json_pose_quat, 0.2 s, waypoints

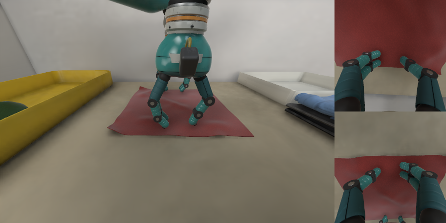R 397 -24 24, 0 2 -100, 0 100 2, 42, tips 0 -30 146, 12 28 147, -12 29 147. L 620 -24 22, 0 -2 -100, 0 100 -2, 42, tips 0 30 145, 12 -29 147, -12 -29 147. Base. Head 0 29. Camera 186 0 155, 88 0 -48, 0 -100 0
{"right": {"position": [0.397, -0.024, 0.024], "rotation": [0.000, -0.002, 1.000, 0.009], "gripper": 0.042, "thumb": [0.000, -0.030, 0.146], "index": [0.012, 0.028, 0.147], "middle": [-0.012, 0.029, 0.147]}, "left": {"position": [0.620, -0.024, 0.022], "rotation": [0.001, -0.002, 1.000, -0.008], "gripper": 0.042, "thumb": [0.000, 0.030, 0.145], "index": [0.012, -0.029, 0.147], "middle": [-0.012, -0.029, 0.147]}, "base": [0.000, 0.000, 0.000], "head": [0.002, 0.500]}

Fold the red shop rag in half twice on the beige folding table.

{"right": {"position": [0.397, -0.024, 0.021], "rotation": [0.001, -0.003, 1.000, 0.010], "thumb": [0.000, -0.031, 0.145], "index": [0.012, 0.029, 0.147]}, "left": {"position": [0.621, -0.023, 0.020], "rotation": [0.002, -0.002, 1.000, -0.008], "index": [0.012, -0.029, 0.146]}, "head": [0.002, 0.501]}
